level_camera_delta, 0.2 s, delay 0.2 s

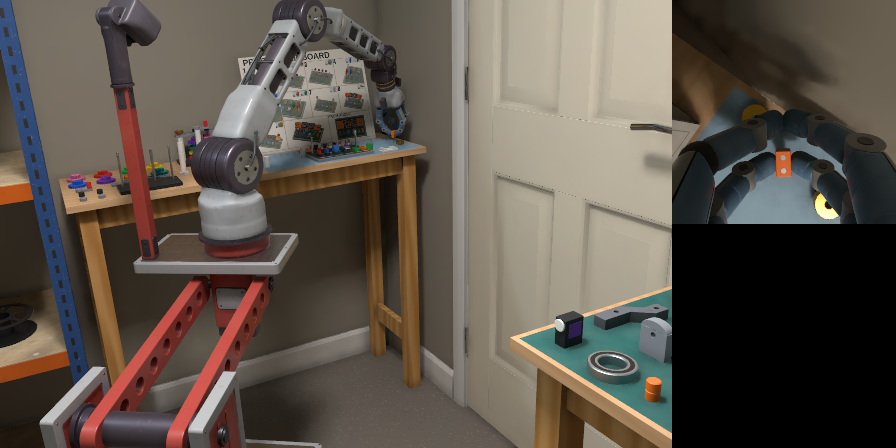R 169 379 2070, 19 92 35, 88 0 -48, 0, tips 18 -6 146, 18 6 146, -18 11 147, -18 -13 147. Base. Camera 1272, -2 32 95, 100 6 0

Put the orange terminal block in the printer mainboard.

R474467472495475501500t500502499i500497499m500493497r500507498 B500500500
